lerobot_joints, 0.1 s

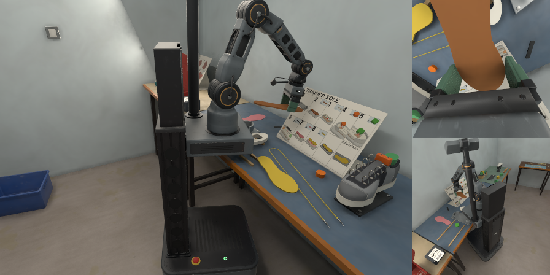R joints -12 12 122 3 56 14, 389 82 210, -17 1 -99, 6 100 0, 87. Torso joints 519. Base. Camera -111 -981 599, 9 89 -45, 100 -10 1
{"j1.pos": -12.4, "j2.pos": 12.2, "j3.pos": 121.6, "j4.pos": 3.4, "j5.pos": 55.6, "j6.pos": 13.5, "grip.pos": 92, "t1.pos": 519.5, "forward.pos": 0.0, "left.pos": 0.0, "turn_left.pos": 0.0}

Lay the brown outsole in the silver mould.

{"j1.pos": -12.4, "j2.pos": 12.4, "j3.pos": 121.3, "j4.pos": 3.6, "j5.pos": 56.1, "j6.pos": 13.4, "grip.pos": 82, "t1.pos": 519.5, "forward.pos": -1.0, "left.pos": 0.0, "turn_left.pos": 0.1}
